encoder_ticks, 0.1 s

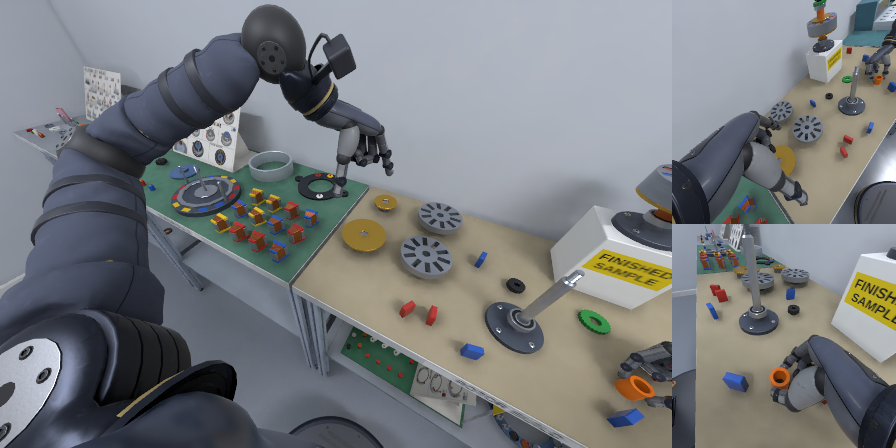R joints 88 74 -110 75 147 -68 -51, 466 -396 29, -37 40 -84, 73 68 0, 14, tips 15 25 124, 16 65 125, 6 44 72, -10 40 63, -21 40 57. L joints 104 60 -71 117 101 -76 40, 452 154 302, -12 -23 -97, -89 46 0, 72, tips 15 12 123, 15 -105 124, 6 -44 74, -10 -40 66, -22 -39 60. Torso joints 704. Base. Camera 123 38 521, 64 34 -69, 47 -88 0
3049,2888,801,2903,3721,1279,1465,14,15,25,124,16,65,125,6,44,72,-10,40,63,-21,40,57,3230,2729,1244,3380,3196,1183,2505,72,15,12,123,15,-105,124,6,-44,74,-10,-40,66,-22,-39,60,704,0,0,2048

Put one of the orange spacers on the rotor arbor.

3051,2889,802,2904,3719,1277,1468,0,16,45,118,18,47,119,6,44,69,-10,40,61,-20,40,56,3230,2729,1245,3380,3196,1183,2504,72,15,12,123,16,-106,124,6,-44,74,-10,-40,66,-21,-39,60,704,0,0,2048
